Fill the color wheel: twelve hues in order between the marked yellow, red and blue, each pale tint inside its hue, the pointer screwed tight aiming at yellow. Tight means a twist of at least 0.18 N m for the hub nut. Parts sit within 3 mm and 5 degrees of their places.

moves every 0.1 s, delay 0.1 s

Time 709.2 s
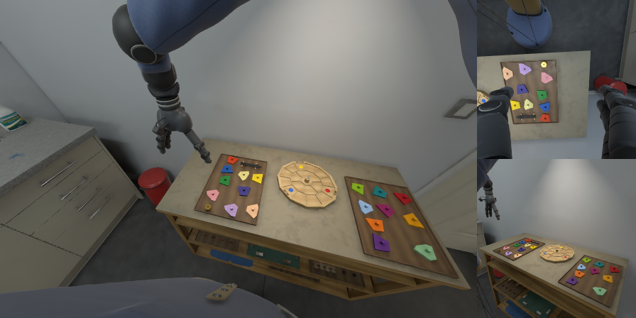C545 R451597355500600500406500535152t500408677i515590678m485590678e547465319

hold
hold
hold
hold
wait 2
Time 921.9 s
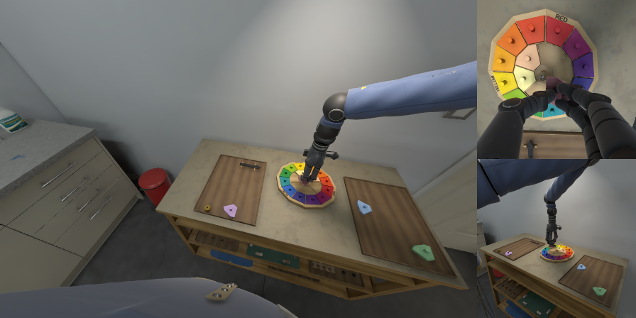C545 R583650371500600499477499403000t500487676i515509678m485508678e648508306

R538508502500485499500e524519483
R532512501500487499500e515514490
R520517501500492499500e511517496
R508517500500496499500e511526499
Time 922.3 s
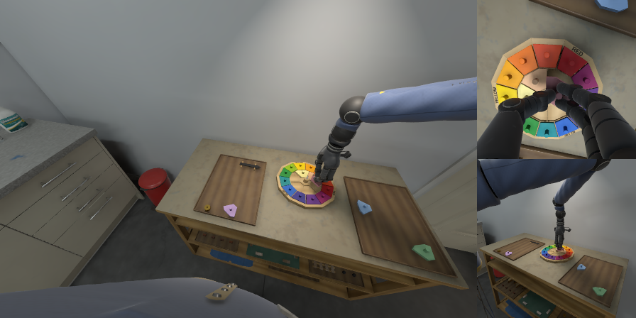C545 R599654372500600499498499400000t500488676i515509678m485508678e657513299

R502516500e509526500
R499512499
R498507499
R498503499501500500500
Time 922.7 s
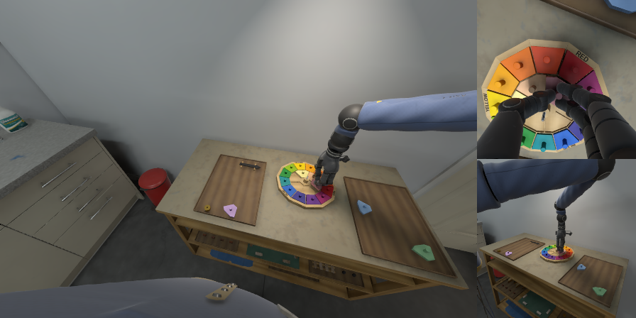C545 R600661372500600499500499400000t500488676i515509678m485508678e660522299

hold
hold
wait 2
R498498500
hold
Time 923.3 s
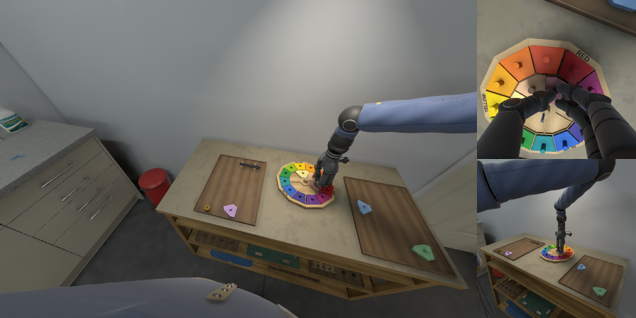C545 R600662372500600500500500400000t500488676i515509678m485508678e660523299

R498498500
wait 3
R499499499
R499500498500501500500
R499501498
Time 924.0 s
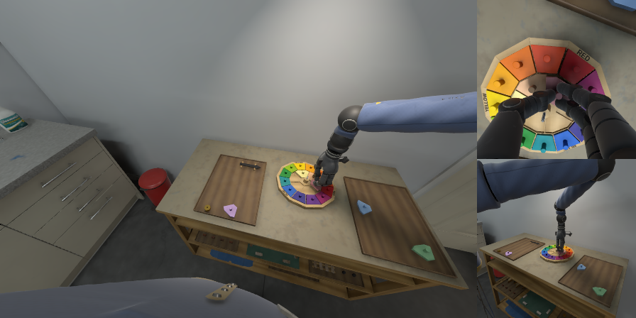C545 R600662373500600500500500400000t500488676i515509678m485508678e660523299

R500502499500501500500
R500502499500501500500
R499503499
R499503499
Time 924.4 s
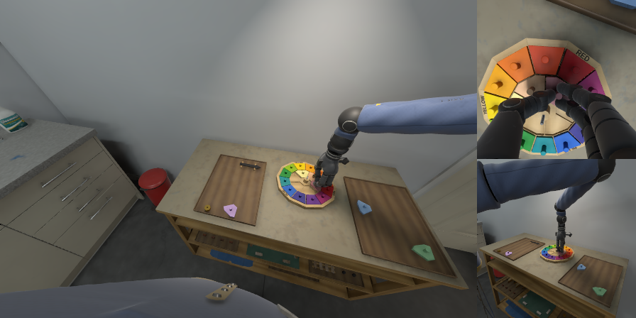C545 R600663372500600500498500400000t500488676i515509678m485508678e660524299

R499503500
R499502500
R499502499
R499501499
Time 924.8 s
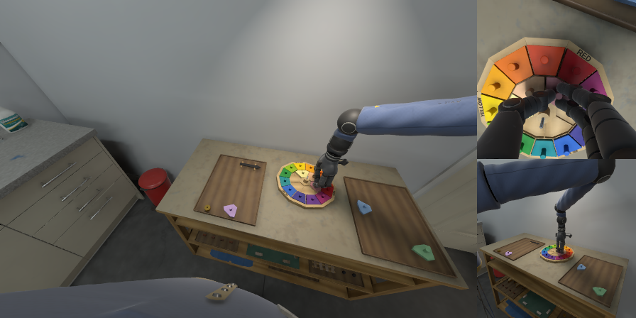C545 R600665372500600500498500400000t500487676i515509678m485508677e660525299

hold
hold
Rt500503499i500499499m500499499
Rt500499500i500503500m500504500
Rt500494500i500508500m500509500
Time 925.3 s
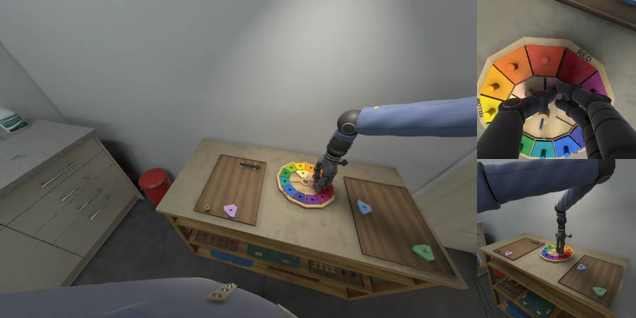C545 R601665372500600500498500400000t500488676i515510678m485508677e660526299

Rt500492501i500509501m500510501
Rt500492501i500508501m500509501
Rt500494501m500504501
Rt500496501
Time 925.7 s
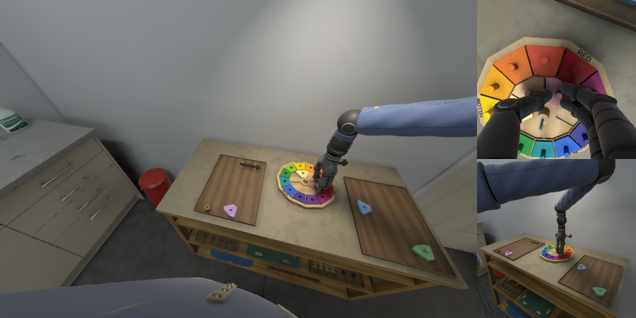C545 R601665372500600500498500400017t500479677i515518678m485519678e660526299

Rt500499500i500503500
R499498499t500501500
R499495500
R499491500i500499500
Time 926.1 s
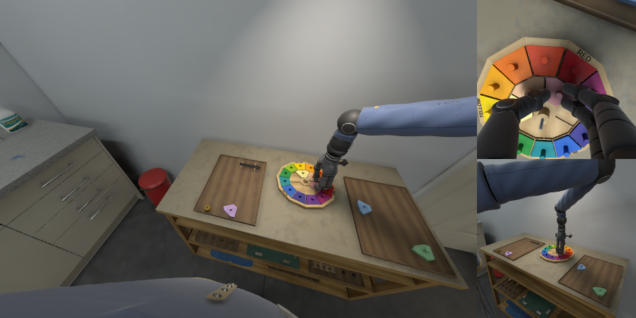C545 R601665372500600500498500400019t500479677i515521678m485519678e660525299

R498486500t500501500
R497482499
R494478498
R486476496e496486500
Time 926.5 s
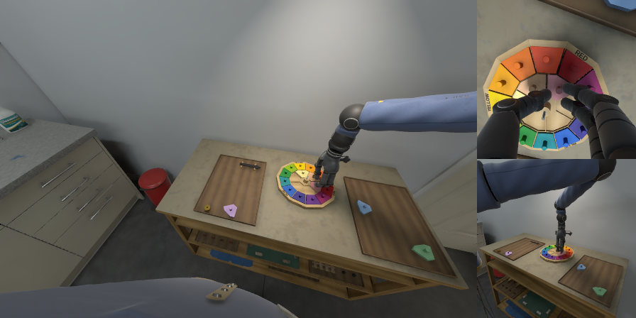C545 R600659372500600500498500400017t500480677i515519678m485519679e661523298

R476478493500499500500e492486505
R466483490499498500500e489491509
R460489488499498500500e487496513
R456494486500498500500e485499516
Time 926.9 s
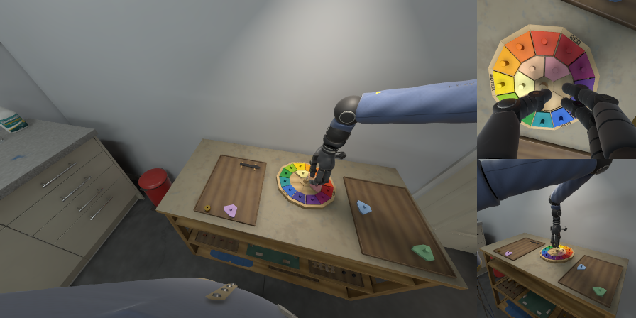C545 R589651369500600500500500400017t500480677i515519678m485519679e658516300

R453496486500498500500e483499518
R452498486499498500500
R452498486499497500500
R452498487500497500500
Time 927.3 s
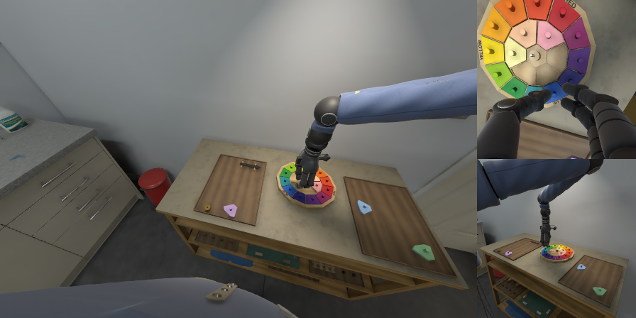C545 R569650363501600500503500400017t500480677i515519678m485519679e649515308

R452498487500498501500e476501522
R451498487500498501500e474500522
R451499487500498500500e471503523
R451501486500498500500e470505523
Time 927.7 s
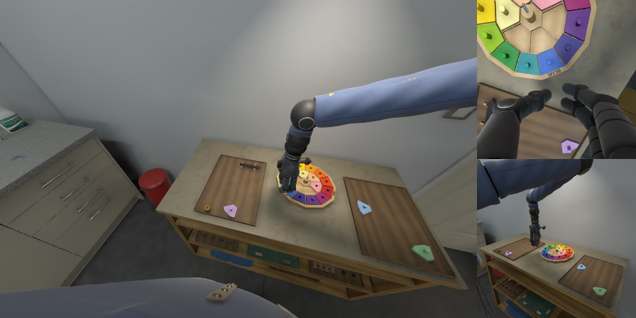C545 R548650358500600500507500400017t500480677i515519678m485519679e638515318

R450499486500497501500e469503522
R451498486499497501500
R452499485499498500500
R452500485500498500500
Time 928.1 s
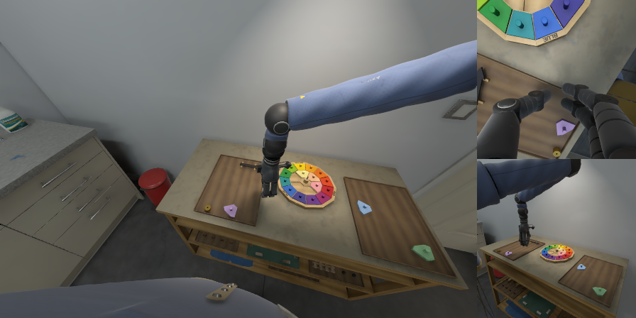C545 R528650352500600499510499401017t500480677i515519678m485519679e623516328

R452499486500497500500
R454500486e463503517
R455502487500498501500e463504516
R457504487500498501500e465507515
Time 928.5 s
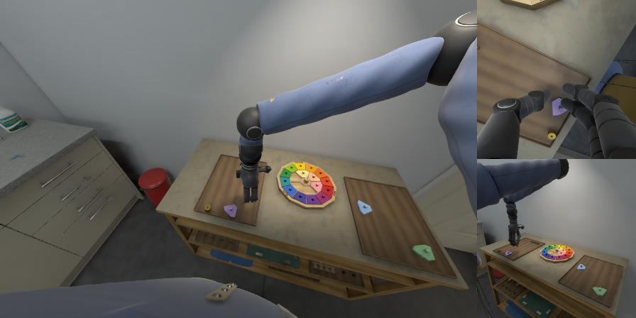C545 R508650345501600499513499401017t500480677i515519678m485519679e605517337

R459507487500498500500
R467513489500498500500
R479517494
R490519496
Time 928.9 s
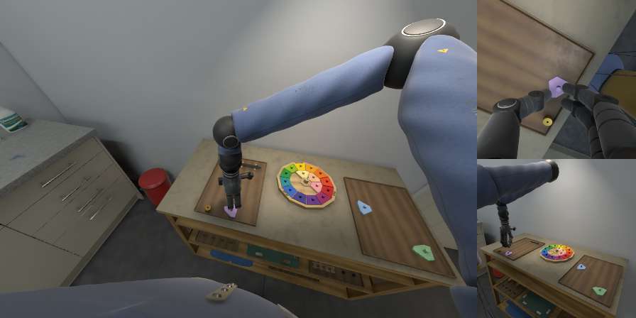C545 R492656341501600499516499401017t500480677i515519678m485519679e588523344

R496517498
R498512500
R499507500
R499504499
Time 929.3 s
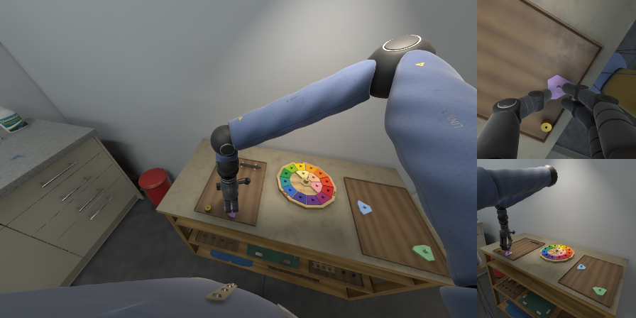C545 R491662340500600499516499401017t500480677i515519678m485519679e586527345

hold
hold
hold
R499503498
R500508497501499500500
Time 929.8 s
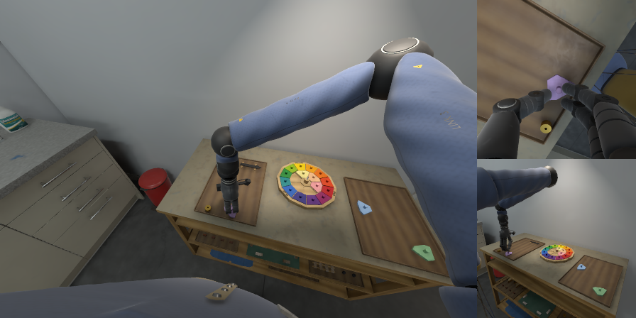C545 R491663340500600499516499401017t500480677i515519678m485519679e586528346

R500511498
R500510499
R499508499
R498506499
